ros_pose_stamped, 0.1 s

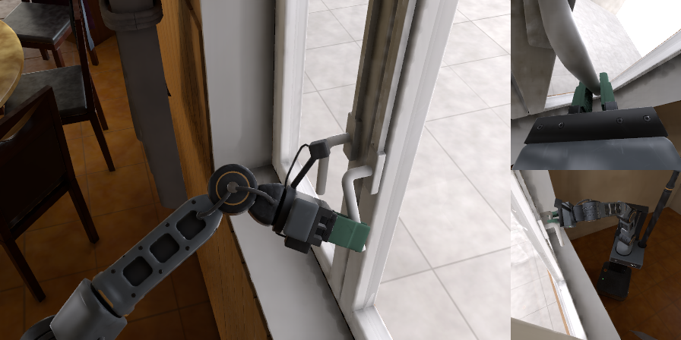R 474 -359 1554, 23 -94 -25, -69 -34 65, 16. Camera -15 -462 2163, 62 34 -70, 47 -88 -1
pose: {position: {x: 0.4736, y: -0.3592, z: 1.5545}, orientation: {x: 0.754, y: -0.234, z: 0.316, w: 0.526}}
gripper: {position: 0.0158}

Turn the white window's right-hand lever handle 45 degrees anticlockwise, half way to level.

pose: {position: {x: 0.4780, y: -0.3590, z: 1.5570}, orientation: {x: 0.747, y: -0.211, z: 0.309, w: 0.549}}
gripper: {position: 0.0278}
